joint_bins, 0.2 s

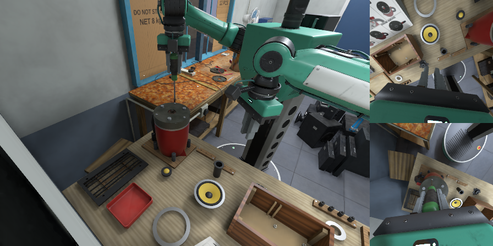R joints 113 25 -95 94 111 -94 11, 569 -65 370, 0 0 -100, -84 54 0, 29. L joints 99 59 -84 116 -80 100 -134, 502 283 297, 0 0 -100, -22 -98 0, 15. Torso joints 605. Base. Camera 837 516 602, -39 -69 -61, -88 46 4

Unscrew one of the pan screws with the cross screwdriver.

133 128 121 129 133 133 207 0 128 128 128 128 128 128 128 36 128 128 128 128
